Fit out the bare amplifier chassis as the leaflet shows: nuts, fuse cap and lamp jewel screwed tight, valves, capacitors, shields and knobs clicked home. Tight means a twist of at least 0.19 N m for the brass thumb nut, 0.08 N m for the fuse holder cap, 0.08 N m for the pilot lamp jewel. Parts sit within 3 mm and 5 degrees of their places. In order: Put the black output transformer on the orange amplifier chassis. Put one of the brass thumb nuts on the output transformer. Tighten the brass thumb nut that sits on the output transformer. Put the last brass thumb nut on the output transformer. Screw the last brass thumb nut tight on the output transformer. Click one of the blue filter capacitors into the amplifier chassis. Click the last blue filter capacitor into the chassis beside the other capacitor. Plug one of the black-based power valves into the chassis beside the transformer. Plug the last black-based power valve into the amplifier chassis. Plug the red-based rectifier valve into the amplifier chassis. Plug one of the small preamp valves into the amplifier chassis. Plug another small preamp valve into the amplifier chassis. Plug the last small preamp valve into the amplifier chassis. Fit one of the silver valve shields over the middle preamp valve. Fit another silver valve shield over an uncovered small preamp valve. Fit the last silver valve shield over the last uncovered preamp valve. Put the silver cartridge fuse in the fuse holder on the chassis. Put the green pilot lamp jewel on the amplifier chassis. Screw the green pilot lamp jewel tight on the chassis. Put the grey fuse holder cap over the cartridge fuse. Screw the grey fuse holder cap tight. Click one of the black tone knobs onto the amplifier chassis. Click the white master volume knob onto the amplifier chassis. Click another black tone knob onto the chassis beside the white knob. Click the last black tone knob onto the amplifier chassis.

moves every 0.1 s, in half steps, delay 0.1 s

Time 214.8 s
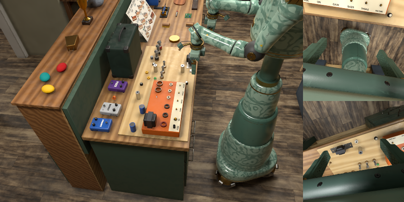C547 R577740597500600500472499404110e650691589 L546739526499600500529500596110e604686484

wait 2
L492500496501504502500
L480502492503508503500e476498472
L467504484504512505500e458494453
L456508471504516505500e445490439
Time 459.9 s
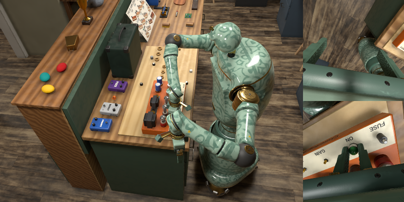C547 R513803488500600500462500408020e517713552 L512764410499600500493500600110e573732381

R500500500500382500500
R498498500500382500500
R500498500500382500500
R500500500500382500500
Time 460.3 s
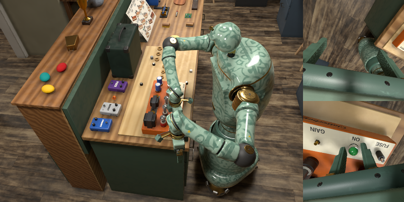C547 R513804488500600500538500408031e513721556 L512764410499600500493500600110e573732381

R500500500500382500500
R500500500500380500500
R502500500500380500500
R502500500500382502500
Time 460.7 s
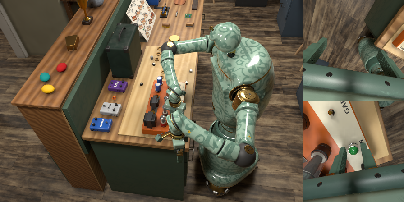C547 R514804488501600500596499471031e510731559 L512764410499600500493500600110e573732381

R500500502500382502500
R500500502500380500500
R500500500500382500500
R500498500500382500500
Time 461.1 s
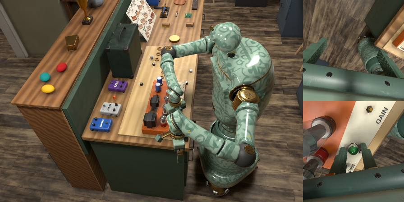C547 R514804488501600500584499554031e510739560 L512764410499600500492500600110e573732381

R500498500500380500500
R500500502500380500500
R500500502500380502500
R502500500498382502500
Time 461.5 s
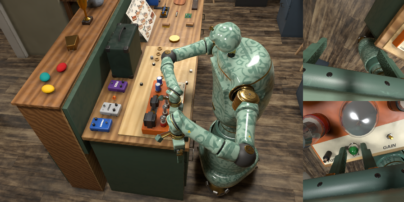C547 R514803489501600501512499599031e510747561 L512764410499600500492500600110e573732381

R502498500498380500500
R500500500500380500500
R500500500500380500500
R502500500500380500500e513540493
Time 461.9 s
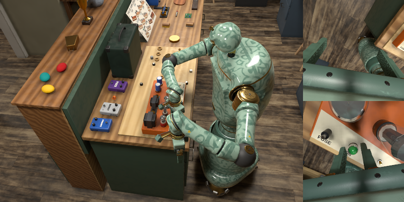C547 R514803489500600500432500573031e511755561 L512764410499600500493500600110e573732381

R502498500500380500500
R502498500500396500478
R500500502500480502500
R500500502500568502500e493484505
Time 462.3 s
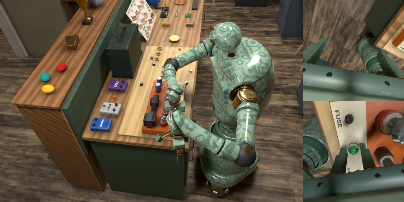C547 R513803489500600500400500499021e514762560 L512764410499600500492500600110e573732381

R500502502500616500500
R500502502500626500500
R500502502500624500500
R502500502502622500500
